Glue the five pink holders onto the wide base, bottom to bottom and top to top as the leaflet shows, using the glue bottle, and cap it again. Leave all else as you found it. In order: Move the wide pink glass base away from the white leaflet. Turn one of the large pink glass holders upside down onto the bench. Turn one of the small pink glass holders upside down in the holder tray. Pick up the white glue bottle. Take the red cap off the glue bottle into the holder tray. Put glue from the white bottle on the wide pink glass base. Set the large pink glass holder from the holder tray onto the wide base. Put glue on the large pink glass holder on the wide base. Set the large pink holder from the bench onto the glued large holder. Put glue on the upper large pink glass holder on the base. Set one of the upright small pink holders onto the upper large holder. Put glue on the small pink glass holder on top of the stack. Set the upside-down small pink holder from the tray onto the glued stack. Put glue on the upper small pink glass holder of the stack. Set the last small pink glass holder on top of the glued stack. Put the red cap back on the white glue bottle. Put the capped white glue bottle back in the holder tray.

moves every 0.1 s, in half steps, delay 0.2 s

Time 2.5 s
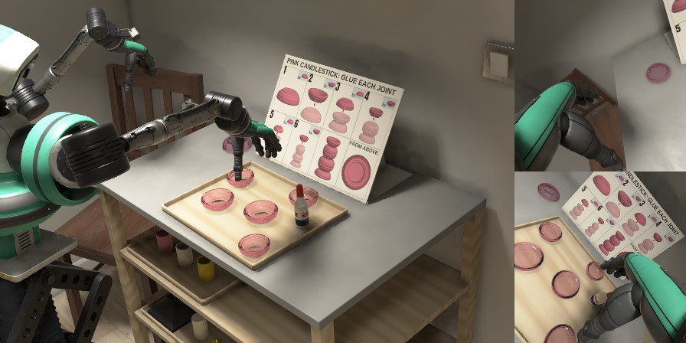C530 R477695600500600500550500587096t515488623i521606624m504606625r487607622l472604602e417635511 L401678698500600500450500413096t515512623i521394624m504394625r487393622l472396602e323681689

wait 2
Ri501500500r500489501l500498501
Ri502500500m501500500r500458494l502476507
Ri502500500m502500500r502437467l506446496
Rr503449447l507439468
Rr502477457l505461455
Rl501488465
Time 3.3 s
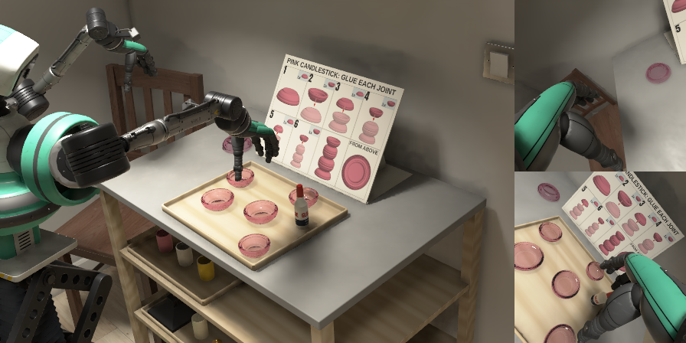C530 R477695600500600500550500587096t515488623i523605624m505606625r488550603l476563606e417635511 L401678698500600500450500413096t515512623i521394624m504394625r487393622l472396602e323681689

Rr500500496l500500486
Rr500500498l501500496
Rr500500498l501500498
Rr500500498l501500498 Li501500500r500511501l500502501
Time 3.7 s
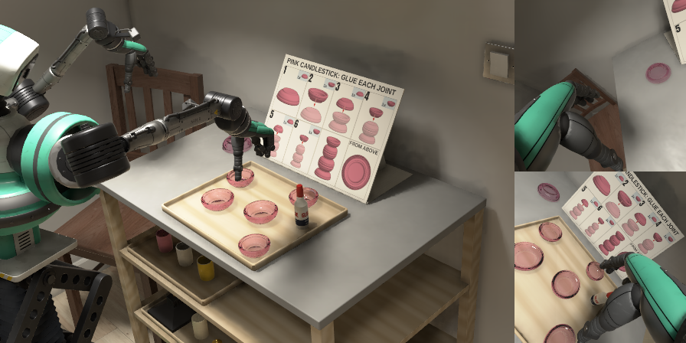C530 R477695600500600500550500587096t515488623i523606624m506606625r490540570l479538563e417635511 L401678698500600500450500413096t515512623i521394624m504394625r487393622l472396602e323681689

Rr500500498 Li502500500m501500500r500542494l502524507
Rr500500498 Li502500500m502500500r502563467l506554496
Rl500501499 Lr503551448l507561468
Ll505539455
Rr500501499 Ll501511465
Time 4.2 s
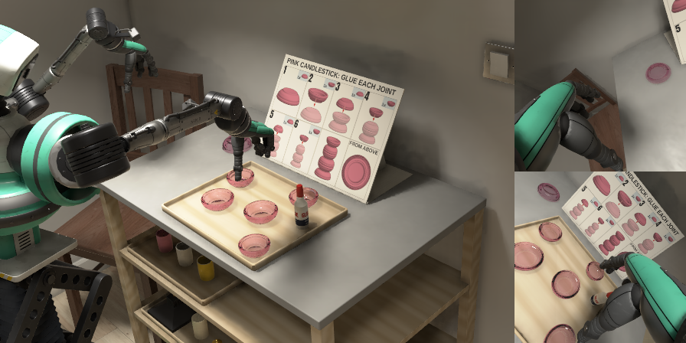C530 R477695600500600500550500587096t515488623i523606624m506606625r490540568l479538561e417635511 L401678698500600500450500413096t515512623i523395624m505394625r488437613l474423609e323681689

Rl500500499 Ll500499484
Lr500499495l500499494
Ll501500497 B499497495
B498488482
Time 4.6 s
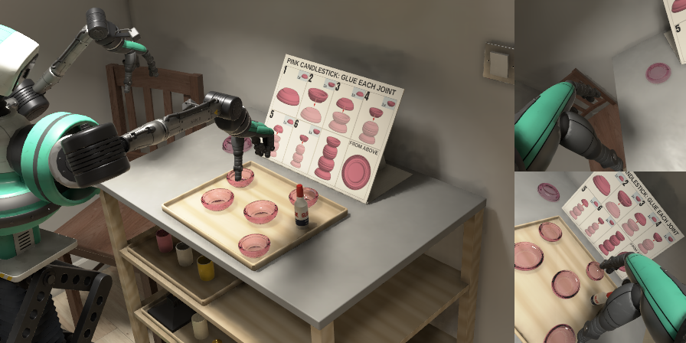C530 R477695600500600500550500587096t515488623i523606624m506606625r490540567l479539560e417635511 L401678698500600500450500413096t515512623i523394624m506394625r490461571l478461563e323681689

B496477465
B493467450
B491461440
B491458436
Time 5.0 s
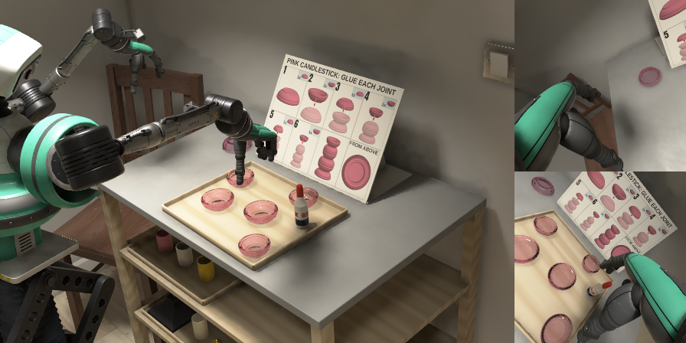C530 R480694590501600499554500584096t515488623i523606624m506606625r490540566l479539559e417635503 L409678693501600499446500416096t515512623i523394624m506394625r490460566l479461560e332681686

B491459437
B492464445
B494473457
B497484474
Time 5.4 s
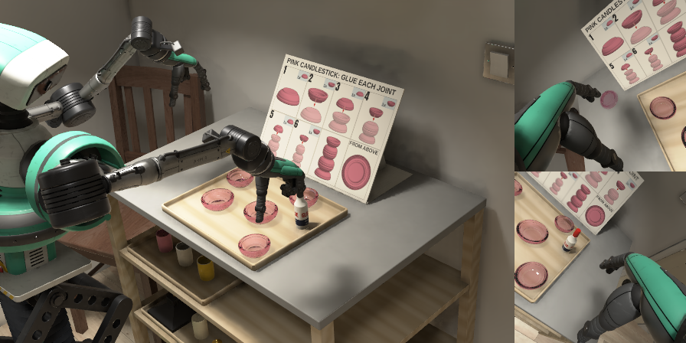C530 R493695546500600500570500572096t515488623i523606624m506606625r490540566l479539559e412635472 L444678660500600500430500428096t515512623i523394624m506394625r490460566l479461560e368681669

R495496507 L495500507
hold
hold
hold
